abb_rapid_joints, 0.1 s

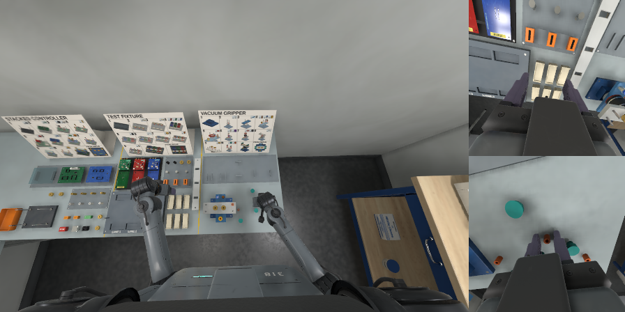R joints -21 9 -24 90 2 -67 24, 237 -149 17, 0 0 -100, 0 -100 0, 28. L joints -18 -7 21 110 -1 -91 -21, 299 349 155, 0 0 -100, 0 -100 0, 71. Torso joints 726. Base. Camera 212 -2 981, 31 -1 -95, -3 -100 0
T_ROB_R: MoveAbsJ [-21.0,8.9,-23.8,89.8,1.6,-67.0,23.9], vmax, fine, tool0;
T_ROB_R: g_MoveTo 28.4;
T_ROB_L: MoveAbsJ [-18.1,-7.4,21.0,110.4,-0.7,-90.9,-21.4], vmax, fine, tool0;
T_ROB_L: g_MoveTo 70.6;
Set_torso [726.2];
Set_base [0.0,0.0,0.0];

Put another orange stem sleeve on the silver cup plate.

T_ROB_R: g_MoveTo 0.3;
Set_base [0.1,-0.1,0.0];
